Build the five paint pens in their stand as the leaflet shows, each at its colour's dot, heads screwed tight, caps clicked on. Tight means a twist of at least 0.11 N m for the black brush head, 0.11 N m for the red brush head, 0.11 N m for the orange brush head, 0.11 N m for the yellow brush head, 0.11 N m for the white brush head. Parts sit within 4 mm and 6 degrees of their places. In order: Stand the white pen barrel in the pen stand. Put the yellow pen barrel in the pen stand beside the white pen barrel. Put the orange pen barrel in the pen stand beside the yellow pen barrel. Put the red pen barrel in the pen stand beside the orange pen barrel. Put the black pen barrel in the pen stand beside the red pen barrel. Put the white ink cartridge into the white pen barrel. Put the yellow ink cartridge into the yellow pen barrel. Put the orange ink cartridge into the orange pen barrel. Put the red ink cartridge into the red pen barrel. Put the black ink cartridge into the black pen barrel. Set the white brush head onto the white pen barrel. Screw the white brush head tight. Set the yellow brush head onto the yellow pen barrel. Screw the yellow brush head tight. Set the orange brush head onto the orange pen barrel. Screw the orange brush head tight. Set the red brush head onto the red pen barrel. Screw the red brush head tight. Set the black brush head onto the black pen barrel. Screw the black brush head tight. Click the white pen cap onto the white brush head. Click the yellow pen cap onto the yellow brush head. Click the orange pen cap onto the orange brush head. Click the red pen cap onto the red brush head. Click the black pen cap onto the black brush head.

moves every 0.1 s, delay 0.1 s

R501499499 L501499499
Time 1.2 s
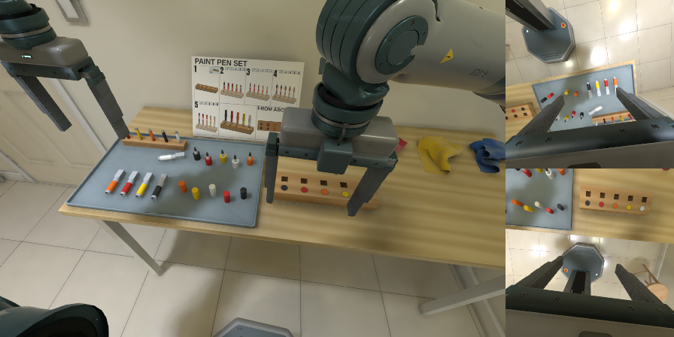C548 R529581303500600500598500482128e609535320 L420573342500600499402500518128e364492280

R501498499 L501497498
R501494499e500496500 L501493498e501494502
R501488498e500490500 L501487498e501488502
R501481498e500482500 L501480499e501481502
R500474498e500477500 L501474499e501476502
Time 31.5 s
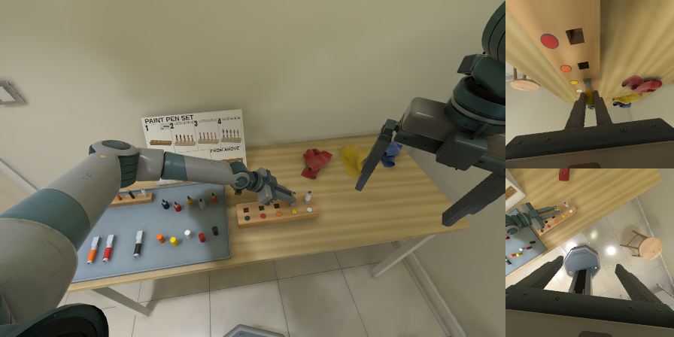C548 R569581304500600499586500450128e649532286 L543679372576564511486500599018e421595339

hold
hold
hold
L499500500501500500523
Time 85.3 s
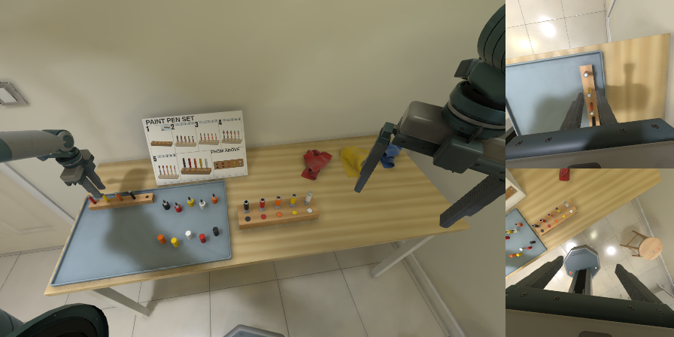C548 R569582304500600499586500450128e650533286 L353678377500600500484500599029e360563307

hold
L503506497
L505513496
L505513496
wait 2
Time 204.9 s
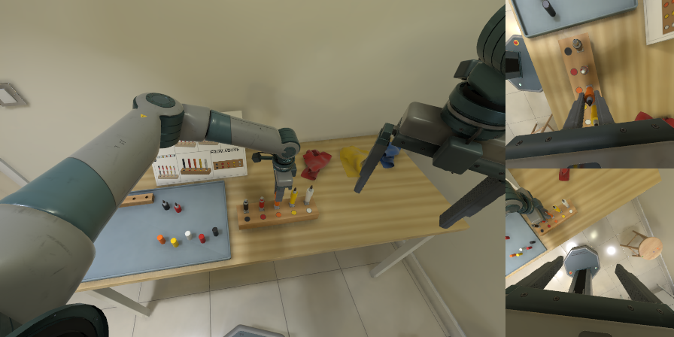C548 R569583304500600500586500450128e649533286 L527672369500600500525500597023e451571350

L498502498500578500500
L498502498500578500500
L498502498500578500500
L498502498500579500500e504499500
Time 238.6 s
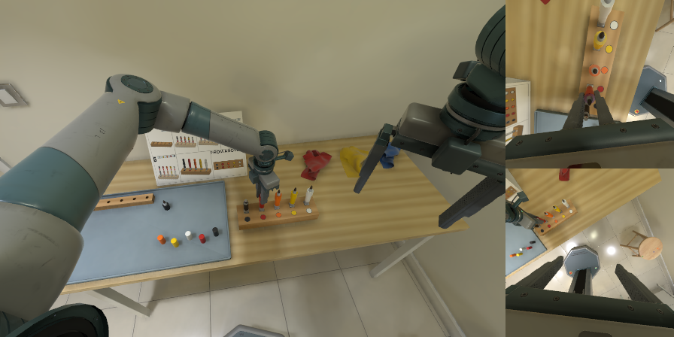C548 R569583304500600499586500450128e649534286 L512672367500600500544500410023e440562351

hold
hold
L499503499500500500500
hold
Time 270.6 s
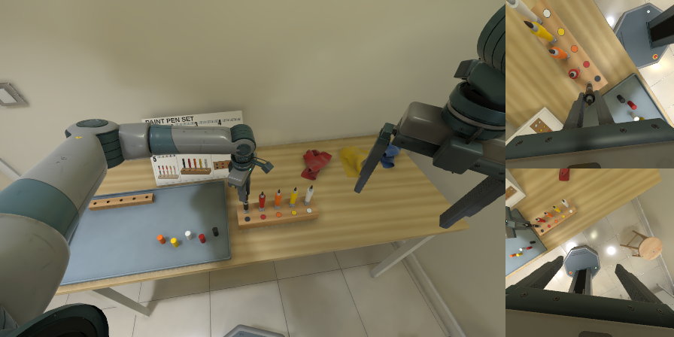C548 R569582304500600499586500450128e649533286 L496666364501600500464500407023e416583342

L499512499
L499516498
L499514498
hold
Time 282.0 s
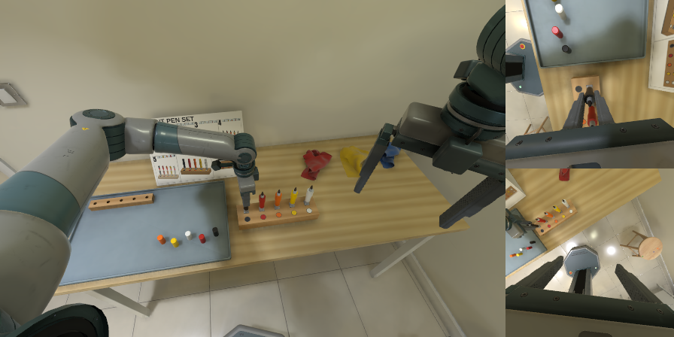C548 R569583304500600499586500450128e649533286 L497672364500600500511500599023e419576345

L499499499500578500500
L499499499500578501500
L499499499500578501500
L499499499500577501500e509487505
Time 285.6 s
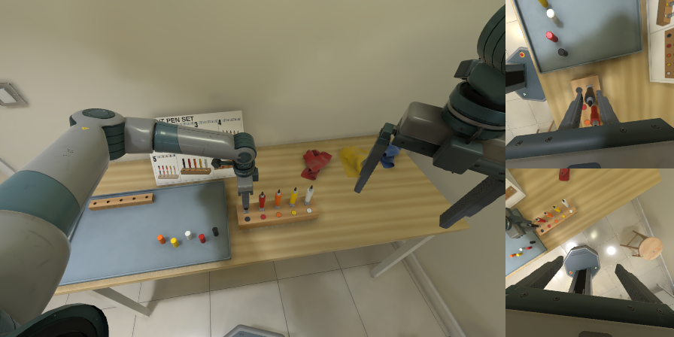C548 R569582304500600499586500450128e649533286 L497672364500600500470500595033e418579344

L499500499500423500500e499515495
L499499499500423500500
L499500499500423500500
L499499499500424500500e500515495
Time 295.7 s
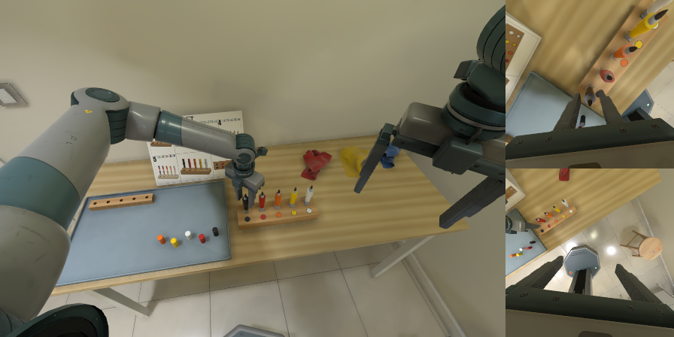C548 R569583304500600499586500450128e649533286 L497673364500600501580500441044e422567348

hold
hold
L499485499
L498470498e496480502
L494450497e488469501
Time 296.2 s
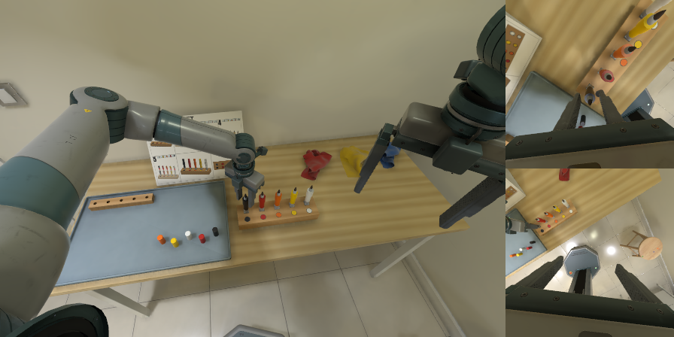C548 R569583304500600499586500450128e649533286 L497670364500600501580500440044e422565348

L487439494500500500496e481460499
L473443488
L459457481
L445484476
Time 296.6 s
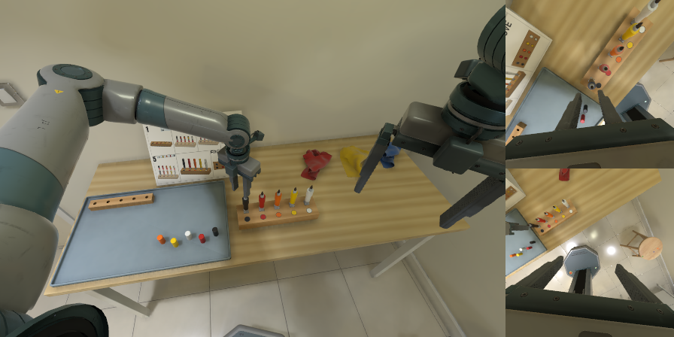C548 R569582304500600499586500450128e649533286 L490652361500600501580501440040e412553346

L436509473
L433533472
L434547472499499500500
L438555471
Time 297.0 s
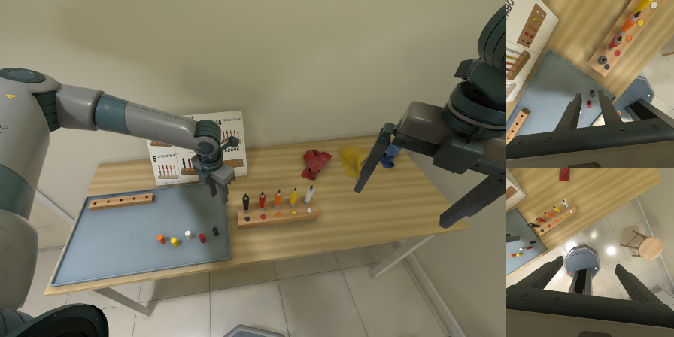C548 R569582304500600499586500450128e650533286 L470659353501600501580500441040e394556338

L442557471e462527473
L445557471
L448556473
L457549478
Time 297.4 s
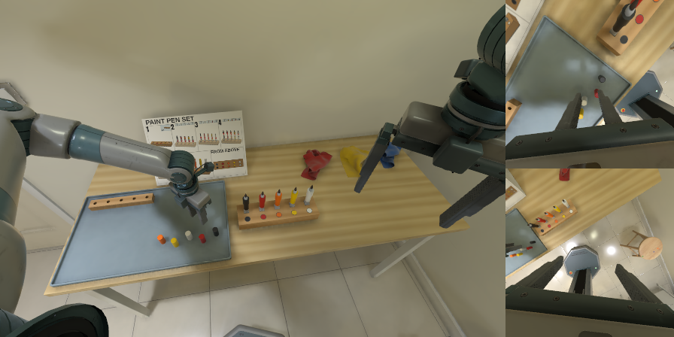C548 R569582304500600499586500450128e650533286 L453677345501600500581500441040e382565329

L468539484
L481524491
L491512495
hold
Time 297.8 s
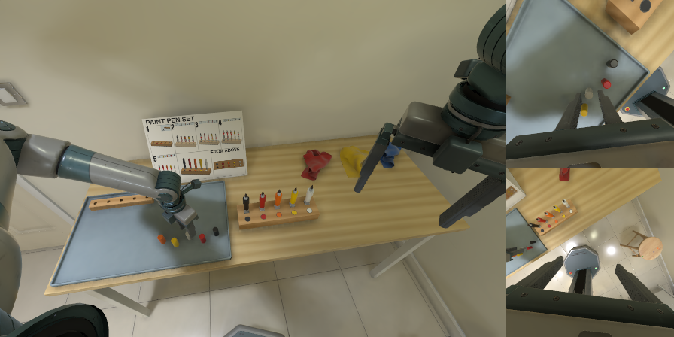C548 R569582305500600499586500450128e650533286 L445688341501600500581500441040e378570325

L499501499
hold
hold
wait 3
L501499500
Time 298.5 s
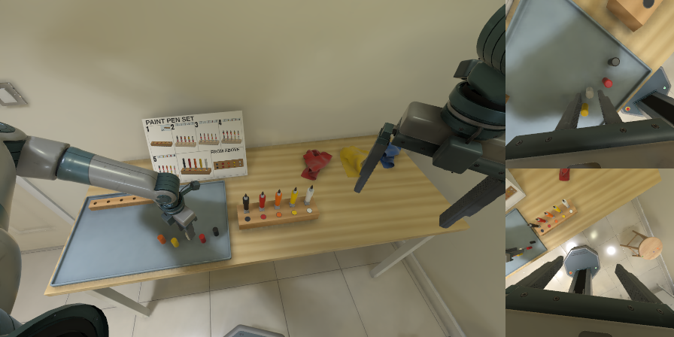C548 R569582304500600499586500450128e650533286 L444688341500600500581500441040e378570325

hold
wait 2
L500505499
L500512499
L500517499
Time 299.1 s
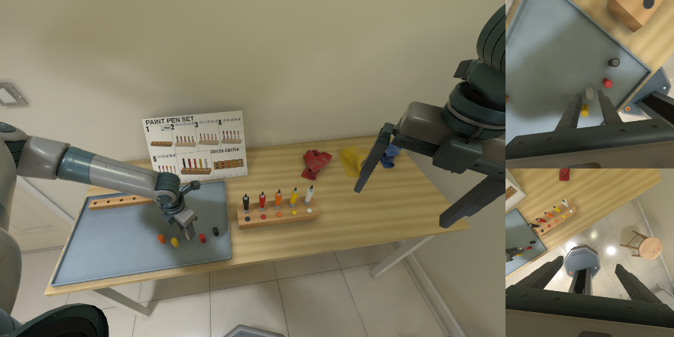C548 R569582304500600499586500450128e650533286 L444689341500600501581500441040e378571325

L500517499
L500512499
hold
hold
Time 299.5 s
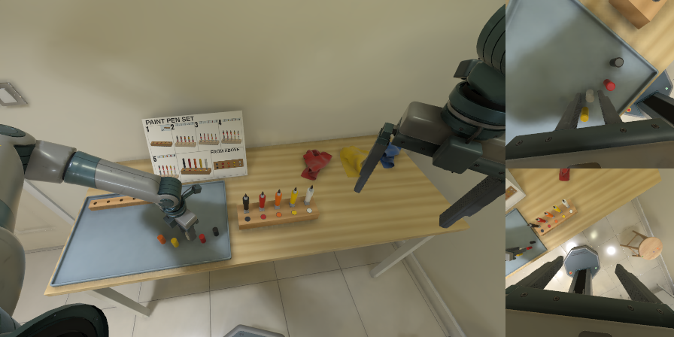C548 R569582304500600499586500450128e650533286 L444694341500600500581500441040e380573325

hold
hold
L500501499
L499502498500500500460
L499502498
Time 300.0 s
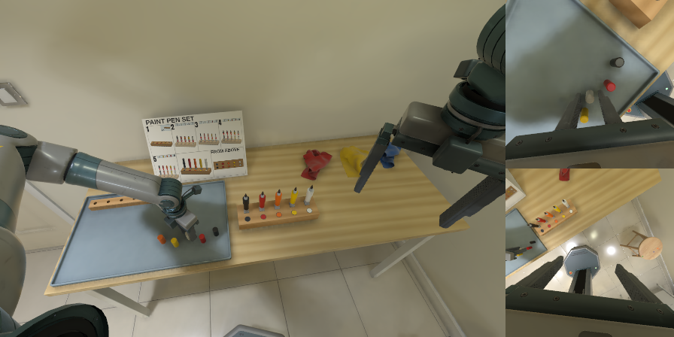C548 R569582304500600499586500450128e650533286 L444695341501600500581500441025e380574325

hold
hold
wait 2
L499487498
L500471499
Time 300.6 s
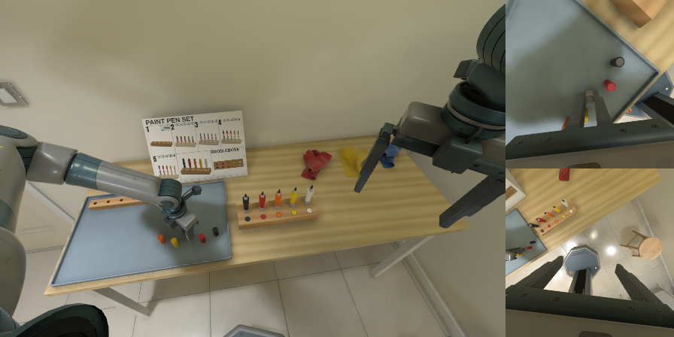C548 R569582305500600499586500450128e650533286 L444695341501600500581500441019e379574325

L508450502500499500500
L518435505
L535431510e514465518
L550434514500499501500
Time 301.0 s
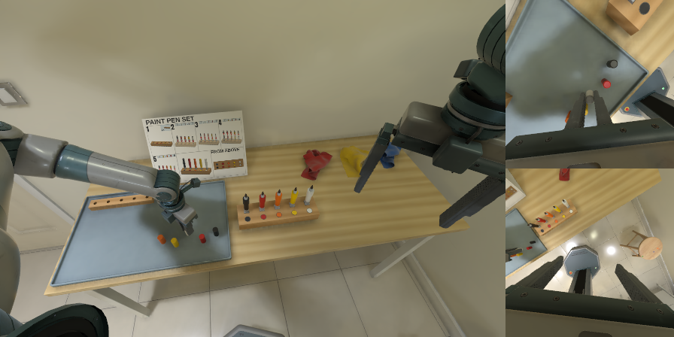C548 R569582304500600499586500450128e650533286 L447680342501600501581500442019e378565326

L564445517499498501500
L573456517
L579468519500498500500
L583476521
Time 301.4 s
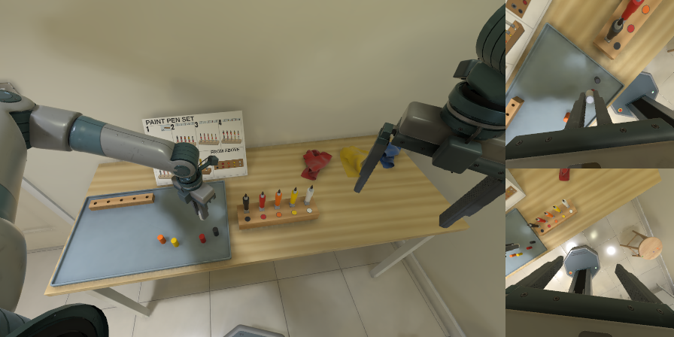C548 R569582305500600499586500450128e650533286 L467663348500600500582500443019e394558338

L584480522e578495534
L585480523500498500500e581494530
L585478523e579493524
L584476524e578495518
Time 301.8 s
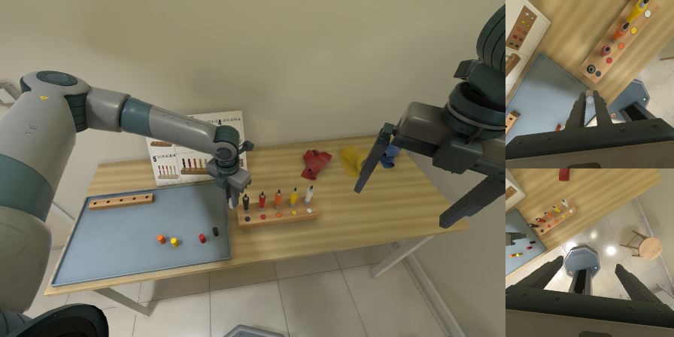C548 R569582304500600500586500450128e649533286 L493656356499600500583500445019e419556348

L584477523501498499500e577496513
L584479522e581497509
L583481523e582499504
L583482524501499499500e584502499
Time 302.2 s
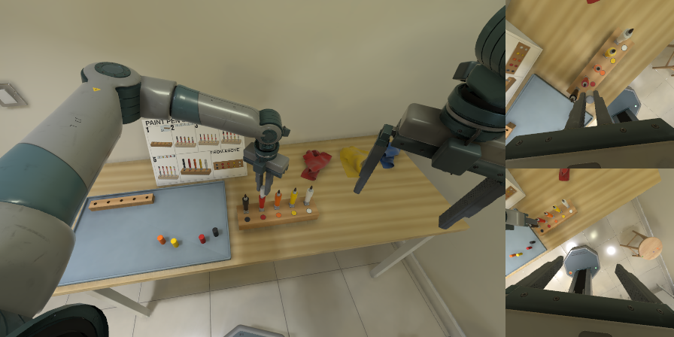C548 R569582304500600499586500450128e649533286 L520649364500600500584500446019e443554352

L584487524501498499500e588506493
L584497522e589513486
L574510518
L558521513501499499500
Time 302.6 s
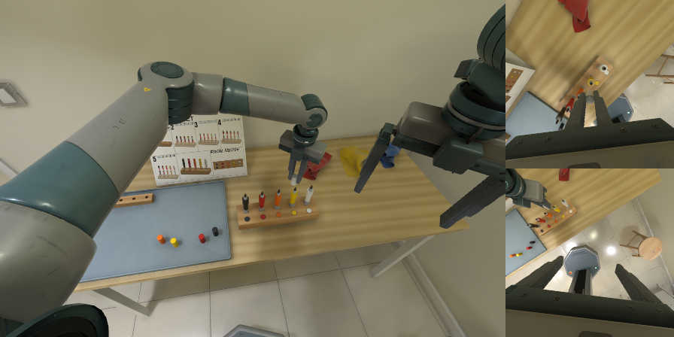C548 R569582304500600499586500450128e649533286 L546647372499600499585500448019e471558349

L536528508
L517529505
L504522502
hold
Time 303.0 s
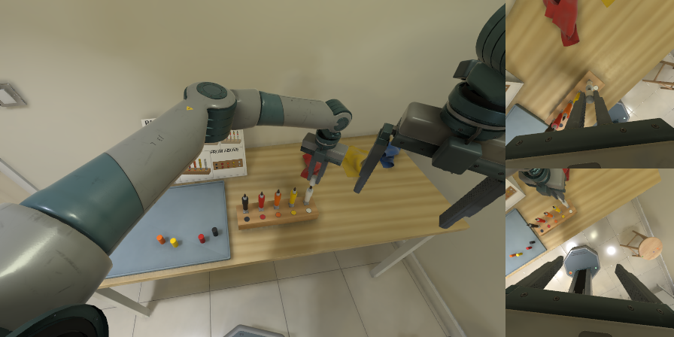C548 R569583304500600499586500450128e648533286 L558655374500600500586500448019e482565344

hold
hold
hold
hold
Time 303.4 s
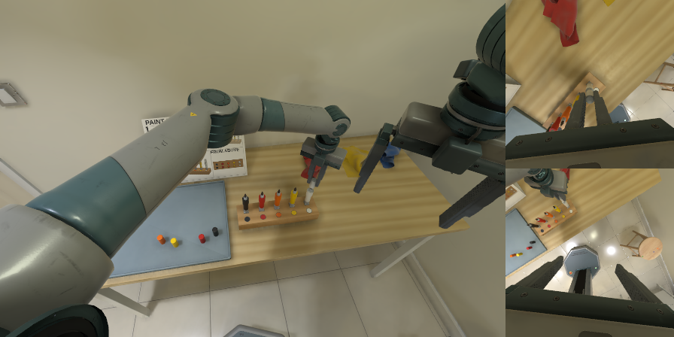C548 R569582304500600499586500450128e649533286 L559657375500600500586500448019e482566344

hold
hold
L497499499
L497498499
L497498499
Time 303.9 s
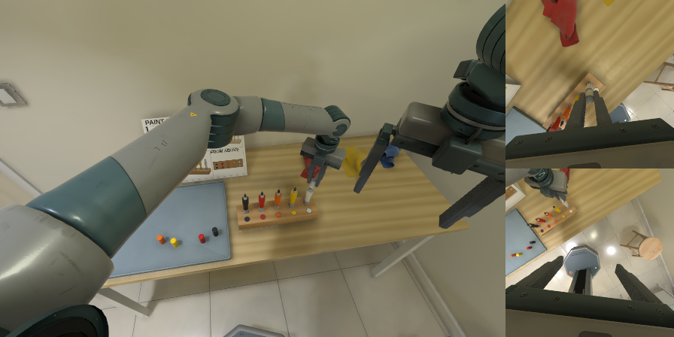C548 R569582304500600499586500450128e649533286 L559657375500600500586500448019e482566344

hold
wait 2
L498500498
L497501498
L497506498
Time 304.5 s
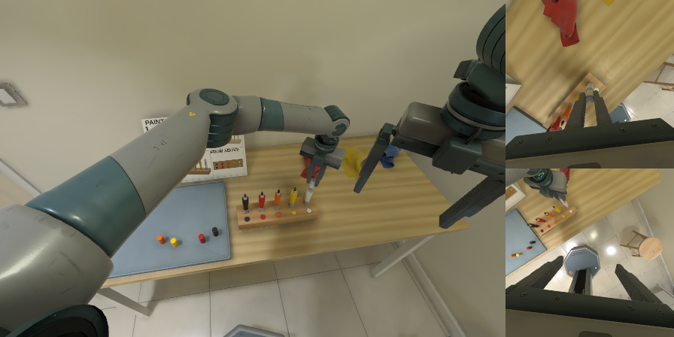C548 R569582304500600499586500450128e649533286 L558657374500600500586500448019e481566345

L497510498
L498513498
L499513497
L499513498
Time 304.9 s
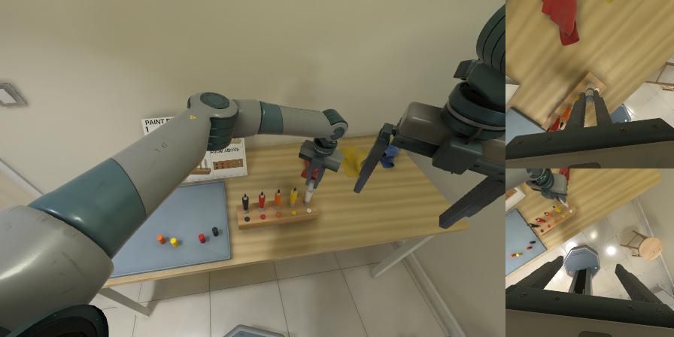C548 R569582304500600499586500450128e649533286 L558661374500600500586500448019e482569344

L498513498
L498509499
L497507499e506503498
L497503499e503500498
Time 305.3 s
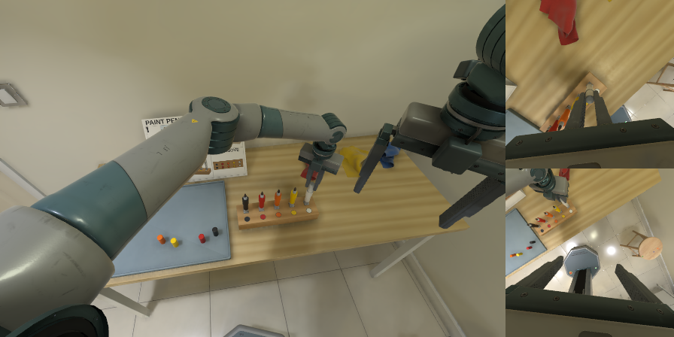C548 R569582304500600500586500450128e649533287 L558663375501600501586500448019e482570344

L497498500
L497494499
L497490499
hold
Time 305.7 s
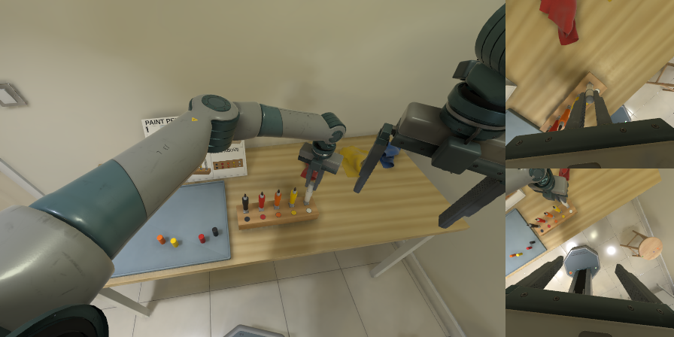C548 R569583304500600499586500450128e649533286 L558662374501600500586499448019e481568344

L498491498
hold
L498497499
hold
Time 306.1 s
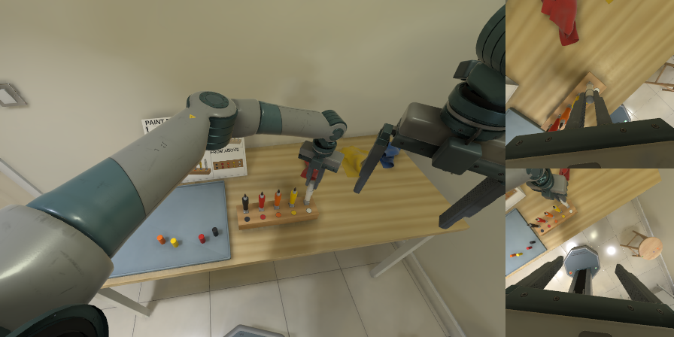C548 R569583304500600500586500450128e649533286 L558660374501600500586499448019e481567345

hold
L497503499
L497507499
L497507499
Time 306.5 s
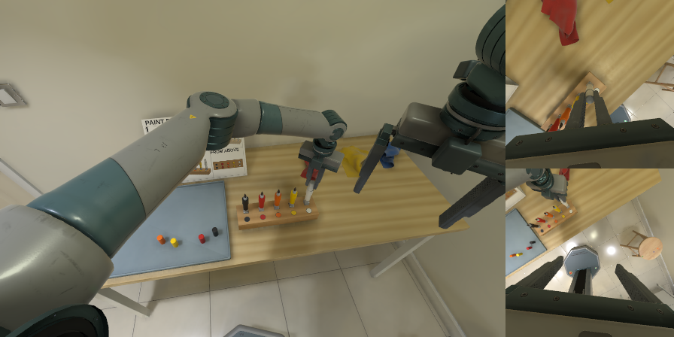C548 R569583304500600499586500450128e649533286 L558661374501600500586499448019e481568344

L497505499500500501521
hold
hold
hold
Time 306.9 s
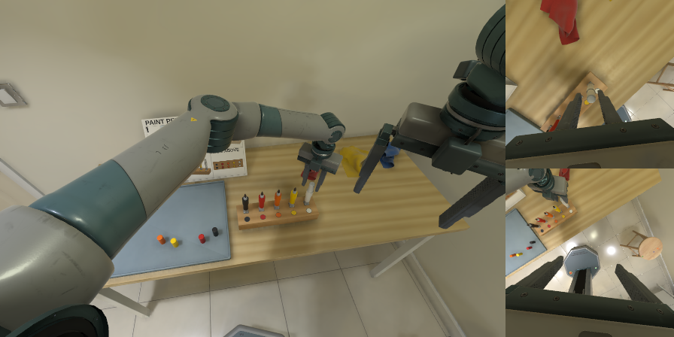C548 R569583304500600499586500450128e649533286 L557663374500600500586500448040e481569344

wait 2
L499498499
hold
L500498499
hold
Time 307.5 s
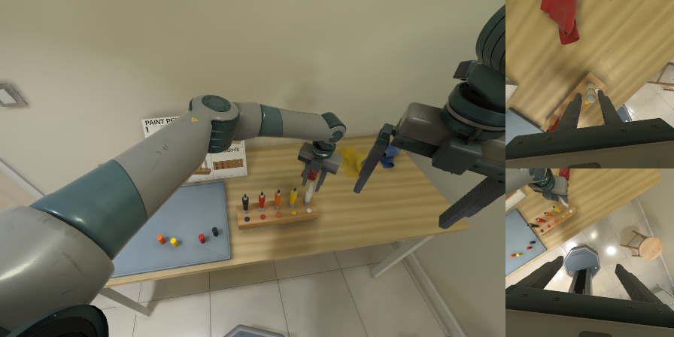C548 R569583304500600499586500450128e649533286 L558663374500600500586500448040e482569344

hold
hold
hold
L498485499
L497471498500499500500
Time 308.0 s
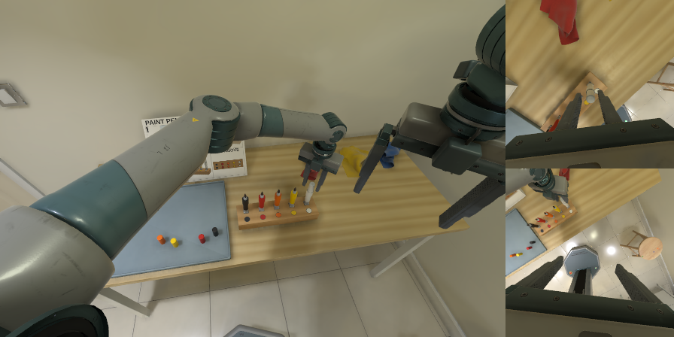C548 R569583304500600499586500450128e649533286 L558662374500600500586500448040e482569344

L489455496e486471510
L478449493500498500500
L459456489500498500500
L443469484500497500500
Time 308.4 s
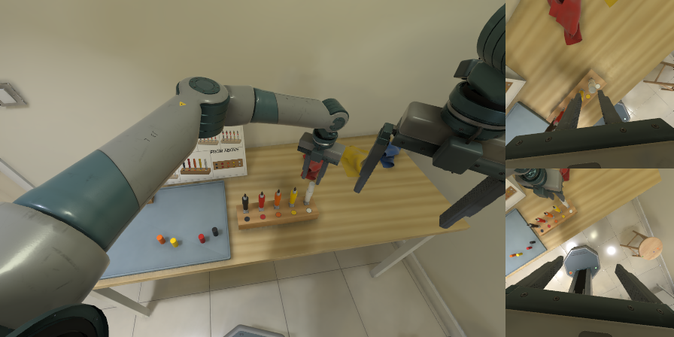C548 R569582304500600500586500450128e648533286 L550646372500600501587500450040e473558348

L429487480e430484514
L423501477499497500500e426492510
L419512473499497500500e423499505
L418517470499497500500e422503500
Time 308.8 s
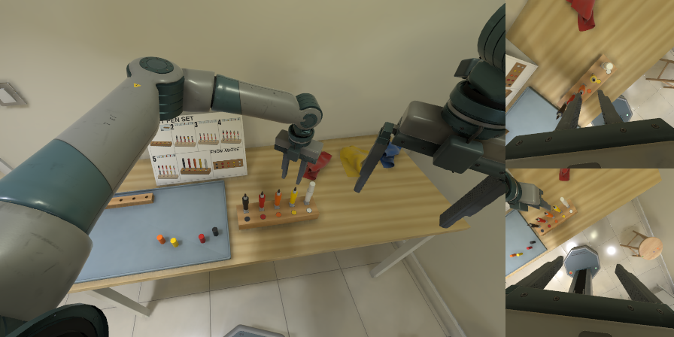C548 R569582304500600499586500450128e649533286 L530645366500600501588500452040e450553352

L418519469499497501500e424503496
L419522469499497500500
L419523470499497501500
L420522472499497500500
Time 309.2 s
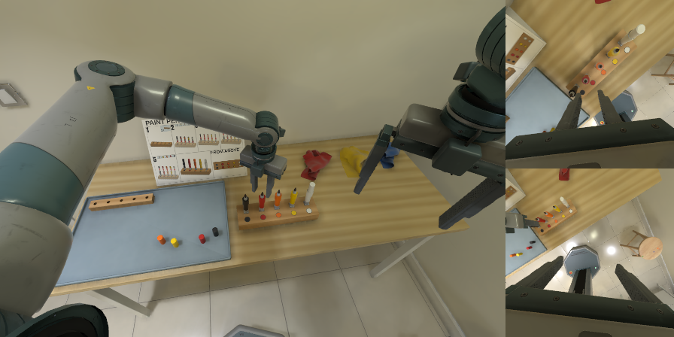C548 R569583304500600499586500450128e649534286 L505653357500600501589500455040e425555350

L420522472499497500500
L421523472499497500500e430509475
L422524474e434508472
L423525475499497501500
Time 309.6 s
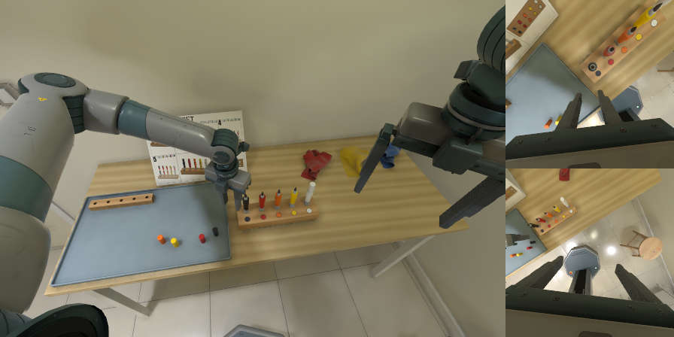C548 R569583304500600499586500450128e650534286 L480660349501600501591500458040e402558342

L422526475
L422526475500497501500
L422527475500497500500
L425530475500497500500
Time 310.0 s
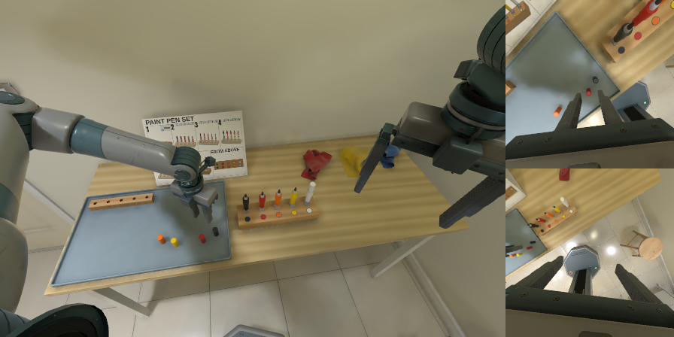C548 R569582304500600499586500450128e650533286 L456669342500600501592500461040e381561329

L430537476
L439543478500498500500
L455542484500498501500e480514477
L471536490e493512490
